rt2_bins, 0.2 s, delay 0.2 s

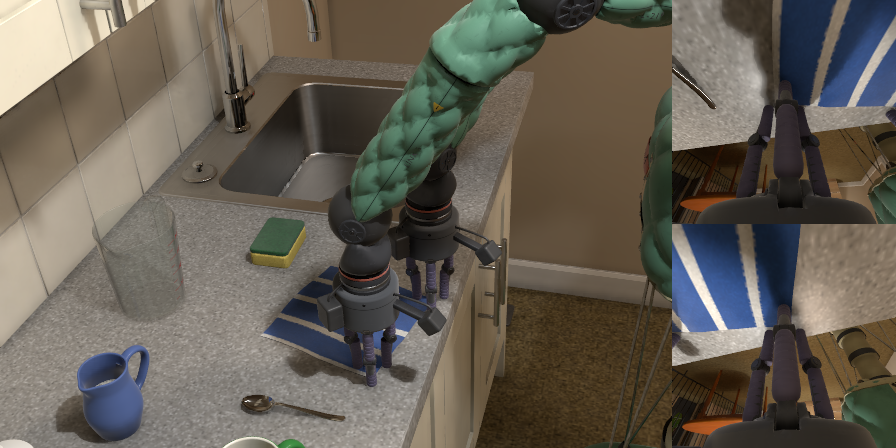R 458 273 14, 0 0 -100, 28 -96 0, 32. L 500 434 14, 0 0 -100, 28 -96 0, 32. Camera 203 1252 831, 31 -77 -56, -94 -32 -8

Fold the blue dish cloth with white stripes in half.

0 127 128 127 128 127 128 195 126 128 127 129 129 128 196
